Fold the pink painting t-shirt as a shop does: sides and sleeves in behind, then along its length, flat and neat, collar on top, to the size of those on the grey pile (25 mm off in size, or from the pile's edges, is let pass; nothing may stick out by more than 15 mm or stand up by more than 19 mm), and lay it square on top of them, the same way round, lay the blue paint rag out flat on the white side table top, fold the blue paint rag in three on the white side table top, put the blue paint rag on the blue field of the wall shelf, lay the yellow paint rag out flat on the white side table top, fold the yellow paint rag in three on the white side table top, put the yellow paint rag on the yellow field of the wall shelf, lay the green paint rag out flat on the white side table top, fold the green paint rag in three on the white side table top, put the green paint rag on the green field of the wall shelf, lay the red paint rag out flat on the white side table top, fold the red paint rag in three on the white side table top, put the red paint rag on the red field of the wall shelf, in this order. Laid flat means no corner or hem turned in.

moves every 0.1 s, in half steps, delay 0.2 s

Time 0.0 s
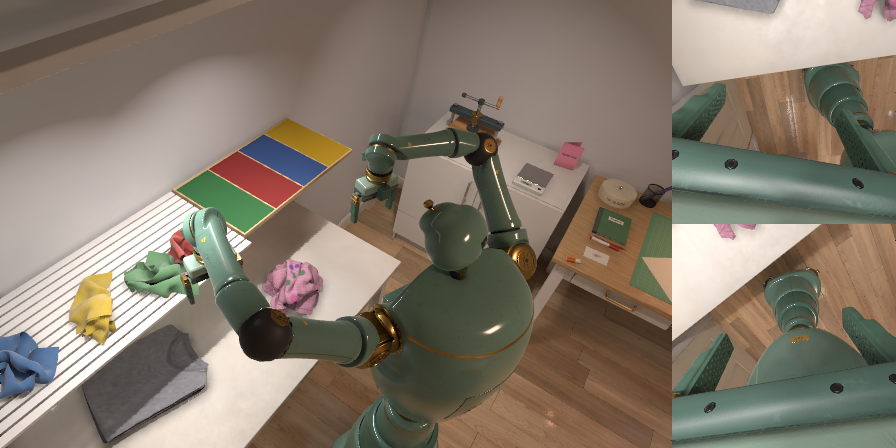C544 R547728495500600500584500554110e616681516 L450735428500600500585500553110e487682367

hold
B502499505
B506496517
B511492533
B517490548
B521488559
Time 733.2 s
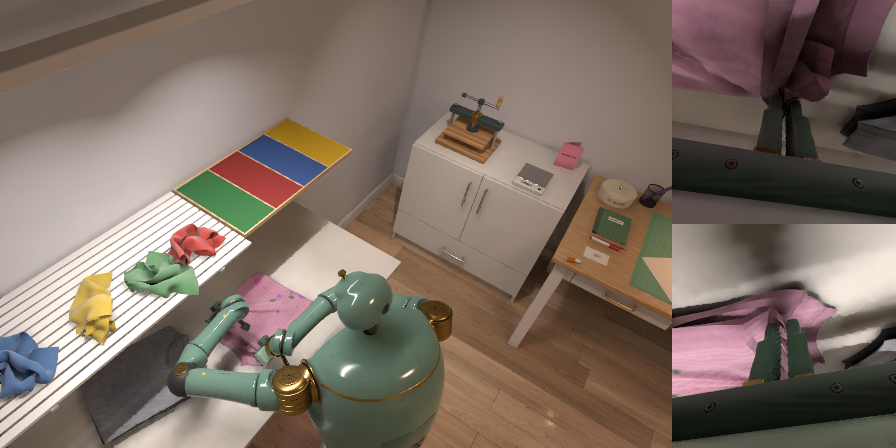C544 R465871464457586529442499418013e541823499 L420870496452581534442499419013e423817410

R492496486490496506503 L492496486500500500504
R489492483490496506500 L489494483
R488488481487496506500 L489488483
R491480482484496505500 L491478482
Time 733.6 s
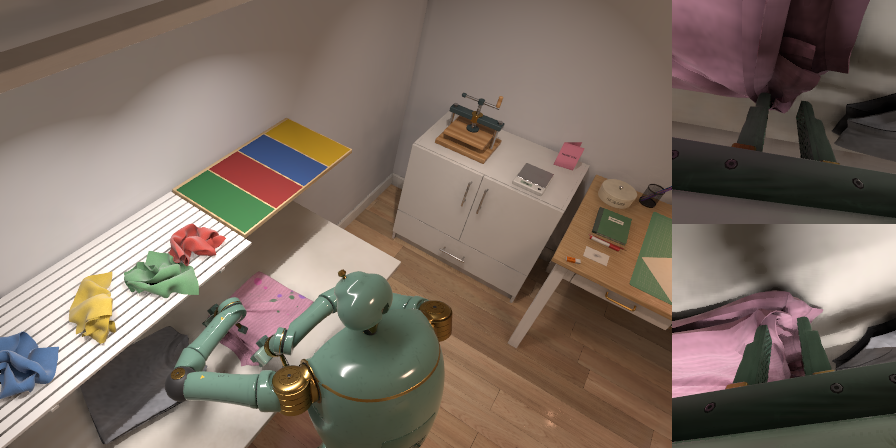C544 R464871462453586522445491417027e541824500 L418870494452581534442499419028e422816408

R497470483484496505506 L496470482500500500505
R506458487486496504500 L504458488
R513448494488496503511 L511448495500500500511
R515450502492498503500 L517450504
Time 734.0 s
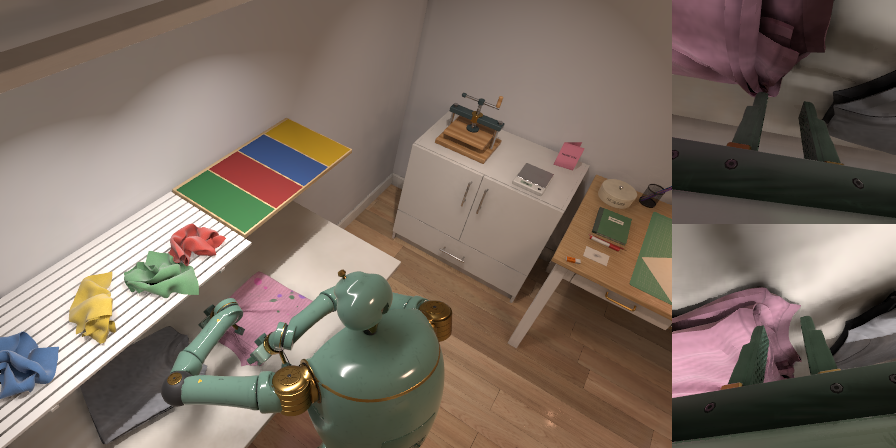C544 R462865458450586511448480417033e542825501 L417865490452581534442499419033e421814403

R514460508494498501500 L516462507
R509476504 L510478505
hold
hold
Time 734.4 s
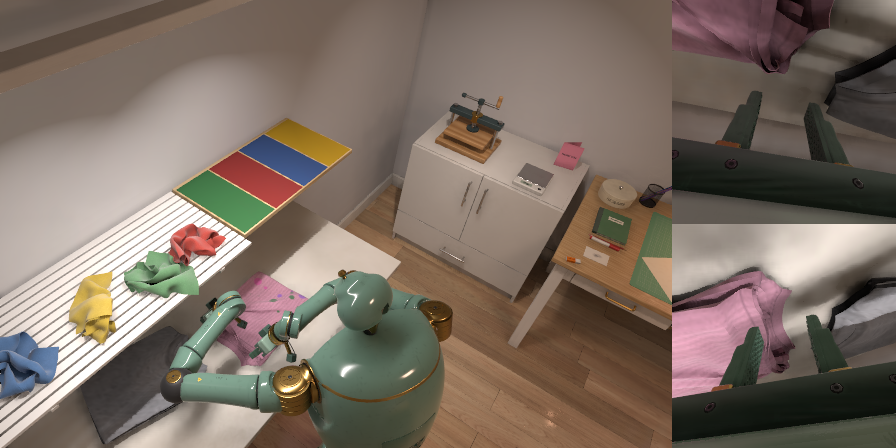C544 R465855459448585505450474418044e545820506 L420855491452581534442499419044e421810404

hold
hold
hold
L503502505499500498496
L504506514498500497485
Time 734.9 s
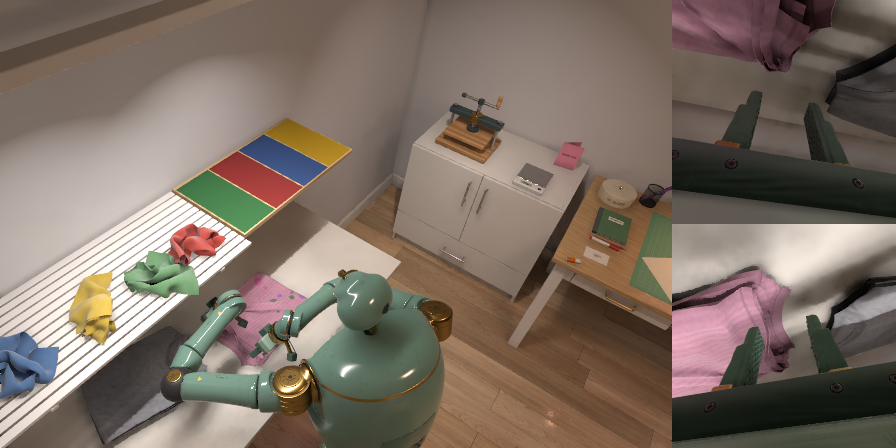C544 R465856458448585505450474418044e545820506 L420855491452581534442499419044e421810405

L508512524497500495500
L512518530495502496490
L512522535494502494500
L512522535496500493491
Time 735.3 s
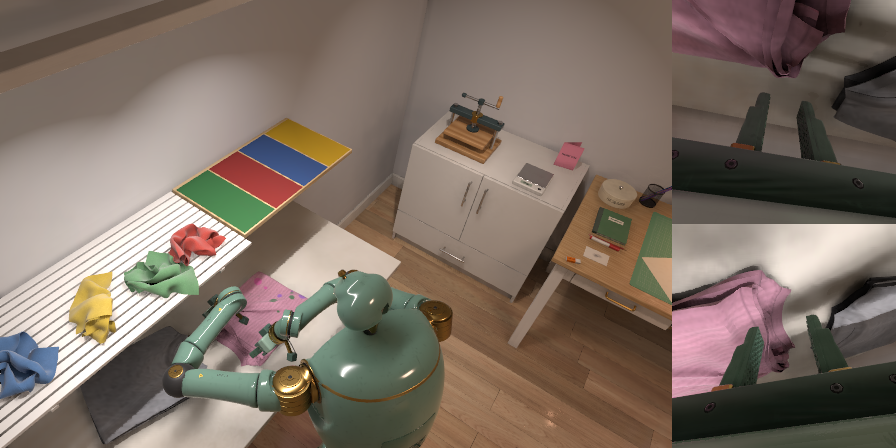C544 R465856458448585505450474418044e545820506 L421857495454583532442499419019e421811408

L509522534497500495500
L507522531497500495500
L506528525
L505532520
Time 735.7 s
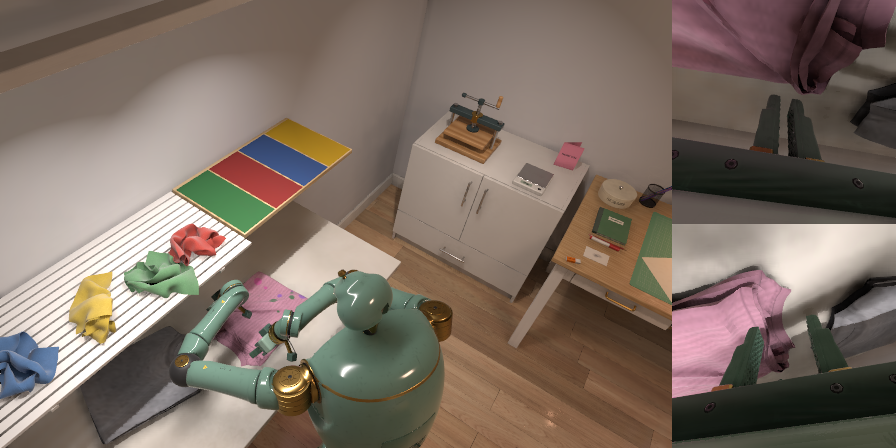C544 R465856458448585505450474418044e545820506 L423863503458586529441499419009e423813417

L499528510
L493520497500500500503
L487512480500500500503e492498479
L482508467501500502495
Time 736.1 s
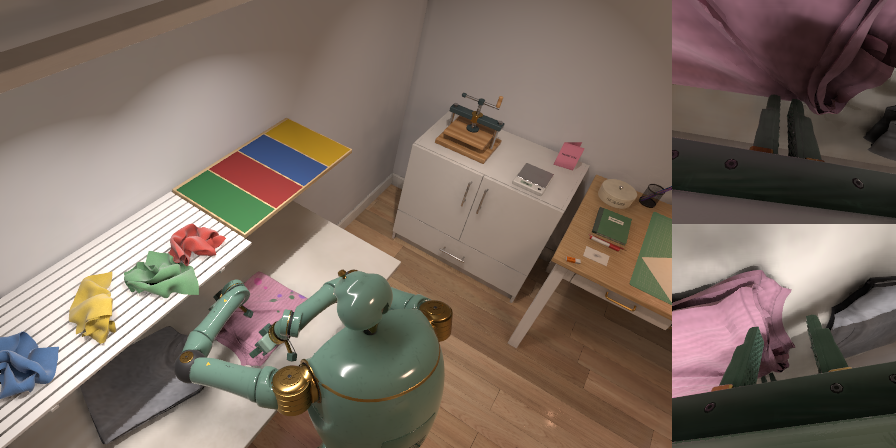C544 R465856459448585505450474418044e545820506 L424869506459587529441499419010e425817421

L477506463
L477504463
L484502470
L490502480
